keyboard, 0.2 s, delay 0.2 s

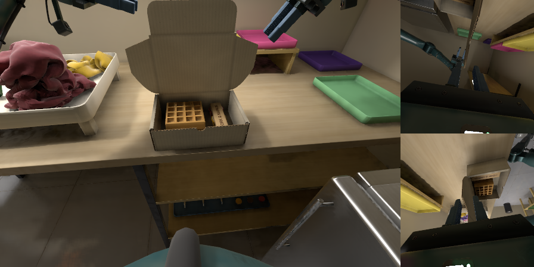R 176 106 488, -56 83 8, 6 14 -99, 28. L -153 50 475, 95 31 10, -10 -1 99, 27. Base. Head -4 42. Camera 343, 0 67 74, 100 0 0

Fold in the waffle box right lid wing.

R> a1 f1 w1 k1 j1 z3
